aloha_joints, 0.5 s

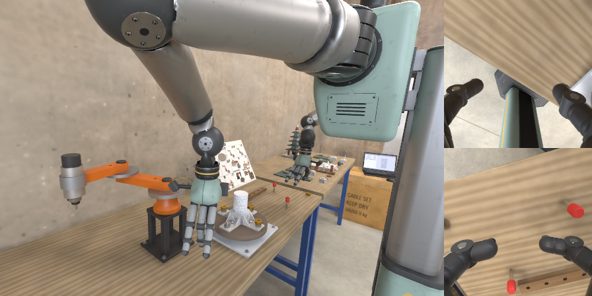R joints 76 85 -115 123 -54 -18 41, 302 -390 128, 1 7 -100, 17 98 7, 39, tips 0 -29 128, 23 98 133, 0 28 130, -23 103 129. L joints 93 74 -125 135 -66 -21 -93, 304 329 180, 0 0 -100, 52 -85 0, 74, tips 0 47 145, 23 -101 131, 0 -45 146, -23 -101 131. Torso joints 881. Base. Camera -37 695 496, 62 -76 -19, -77 -64 4
[1.628, 1.295, -2.177, 2.350, -1.147, -0.367, -1.623, 0.58, 0.000, 0.047, 0.145, 0.023, -0.101, 0.131, 0.000, -0.045, 0.146, -0.023, -0.101, 0.131, 1.334, 1.476, -2.011, 2.143, -0.942, -0.310, 0.720, 0.31, 0.000, -0.029, 0.128, 0.023, 0.098, 0.133, 0.000, 0.028, 0.130, -0.023, 0.103, 0.129, 0.881, 0.000, 0.000, 0.000]

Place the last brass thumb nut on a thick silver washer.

[1.628, 1.293, -2.177, 2.349, -1.147, -0.366, -1.622, 0.59, 0.000, 0.047, 0.145, 0.023, -0.104, 0.128, 0.000, -0.044, 0.146, -0.023, -0.103, 0.129, 1.240, 1.557, -2.012, 1.823, -0.791, -0.123, 0.366, 0.31, 0.000, -0.029, 0.128, 0.023, 0.102, 0.129, 0.000, 0.028, 0.131, -0.023, 0.103, 0.129, 0.881, 0.000, 0.000, 0.000]
